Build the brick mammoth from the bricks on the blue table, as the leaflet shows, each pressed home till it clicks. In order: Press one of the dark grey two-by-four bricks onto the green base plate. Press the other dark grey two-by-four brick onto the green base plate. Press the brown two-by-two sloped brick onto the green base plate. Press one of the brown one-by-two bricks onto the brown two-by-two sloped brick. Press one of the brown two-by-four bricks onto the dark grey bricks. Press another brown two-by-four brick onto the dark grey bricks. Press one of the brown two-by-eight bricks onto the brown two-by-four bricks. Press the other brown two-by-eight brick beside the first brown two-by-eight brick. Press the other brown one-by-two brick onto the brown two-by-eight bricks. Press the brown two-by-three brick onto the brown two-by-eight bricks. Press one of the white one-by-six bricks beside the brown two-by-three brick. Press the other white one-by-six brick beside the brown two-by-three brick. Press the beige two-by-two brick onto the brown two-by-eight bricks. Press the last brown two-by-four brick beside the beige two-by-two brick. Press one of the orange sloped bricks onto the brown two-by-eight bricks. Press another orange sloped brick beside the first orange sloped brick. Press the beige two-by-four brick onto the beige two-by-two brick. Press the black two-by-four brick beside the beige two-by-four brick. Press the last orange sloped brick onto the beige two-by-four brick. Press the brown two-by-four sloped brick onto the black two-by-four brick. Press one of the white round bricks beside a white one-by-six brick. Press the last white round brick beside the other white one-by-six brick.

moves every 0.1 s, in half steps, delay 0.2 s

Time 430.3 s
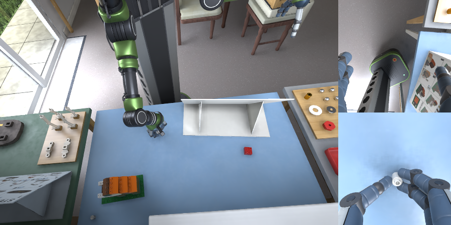C559 R466711347500600500417500444006t500489645i512514647m488510646e446601404 L617635433500600500503500400126t500575645i512426647m488426647e534603450

R491444490500506500500
R483434479500514500500
R472426461500522500500
R459428442500534500500
R448434427500542500500i500496498
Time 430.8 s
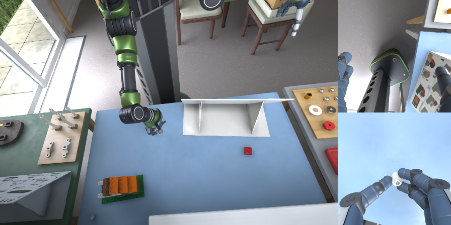C559 R465702346500600500416500446006t500489645i512514647m488510646e447600409 L617635433500600500503500400126t500575645i512426647m488426647e534603450

R444444423498548502500i500495498
R442452427498550502500i500496499
R443460435498550502500i500497499
R443468443500550502500
R445472447500550502500
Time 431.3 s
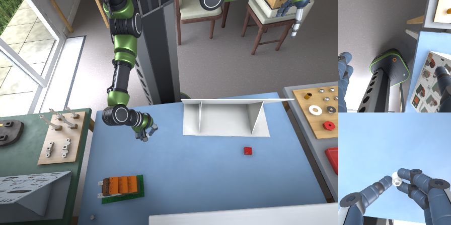C559 R457690334500600499405500467006t500489645i512513646m488510646e451600407 L617635433500600500503500400126t500575645i512426647m488426647e534603450

R443476449500550502500
R441480451498550502500
R439484453498550502500
R443484453498552502500
R445484453500552502500
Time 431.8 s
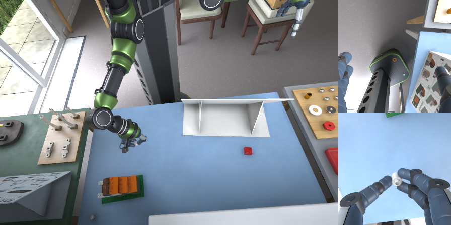C559 R446684323499600500400499501006t500489645i512513646m488510646e453602401 L617635433500600500503500400126t500575645i512426647m488426647e534603450

R447482453500552504500
R447484453500550504500
R447484451500550502500
R447484447500550502500
R447484447500550502500
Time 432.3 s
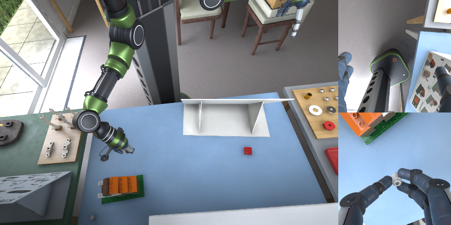C559 R434681312497600501408497539006t500489645i512513646m488510646e453602395 L617635433500600500503500400126t500575645i512426647m488426647e534603450

R445484445500550502500
R443488441500550502500
R439494435500552502500
R436502431500552504500
R436508431500550504500
